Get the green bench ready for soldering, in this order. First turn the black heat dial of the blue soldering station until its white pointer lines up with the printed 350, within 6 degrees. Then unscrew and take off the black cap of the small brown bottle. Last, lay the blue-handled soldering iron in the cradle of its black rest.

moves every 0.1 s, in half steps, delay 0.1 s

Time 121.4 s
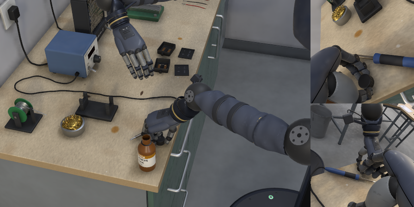C543 R492698509523597495539486409062t515508624i521586625m504586625r488586622l473588609e539659563 L503733468500600500598500478020t516472624i525437626m505437626r490457556l478458551e577665402

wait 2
Ri500501500
Rt500496501i501505501m500503501r500495499
Rt500489501i501510501m500509501r500477491l502484501
Rt500483499i502517499m501516500r501458470l506459488 Lt501488497i498509497
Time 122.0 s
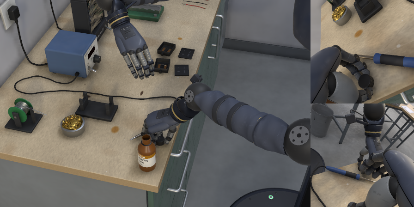C543 R492698509523597495540486409065t515507624i521588626m504586625r488585621l472588609e539659563 L503733467500600500598500478020t516472624i525436626m505437626r490457556l478458551e577665402

Rt500485498i502511499m502517499r502463453l506454466
Ri501508498r502481460l503473454
Rr501496480l501492467
hold
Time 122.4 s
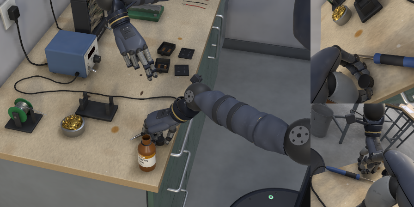C543 R492698509523597495540486409096t515489623i523603625m506605625r490540575l479538577e539659563 L503733467500600500598500478020t516472624i524437626m505437626r490457556l478458551e577665402

Rr500500498l501500498
Rr500500498l500500498 Lt500493499i499505499m500502499
Rr500500498l500500498 Lt500499500i500501500m500501500
Rr500500498 Lt500501500i500499500m500499500
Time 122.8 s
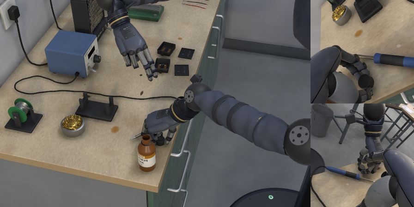C543 R492698509523597495540486409096t515488623i523605624m506606625r490540569l479539563e539659563 L503733467500600500598500478020t516472624i524437626m505437626r490457556l478458551e577665402

Rr500500498l500500498 Lt501502500i500497500m500497500
Lt500503500i500496500m500496500
Lt500506500i500491500m500491500r500501502l500501501
Rr500501499 Lr500503503l501502503
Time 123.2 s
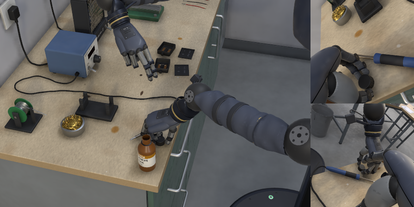C543 R492698509523597495540486409096t515488623i523605624m506606625r490540567l479539560e539659563 L503733467500600500598500478026t516475625i524434626m505435626r490457556l478458551e577665402

Lt500503500r500502506l501502506
Lm501498500r500501504l500501504
Li499500500r500500503
Lr500500502l500500502
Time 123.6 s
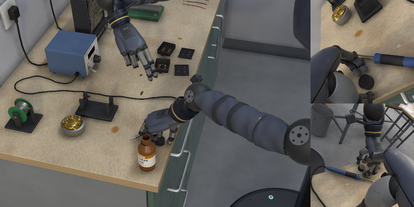C543 R492698509523597495540486409096t515488623i523605624m506606625r490540566l478539560e539659563 L503733467500600500598500478038t515480625i524426626m506427626r490460562l478460556e577665402

Lr500500502
L500492500r500500502
L500474500r500500502l500500501
L503452501r500500502l500500501
L509432499
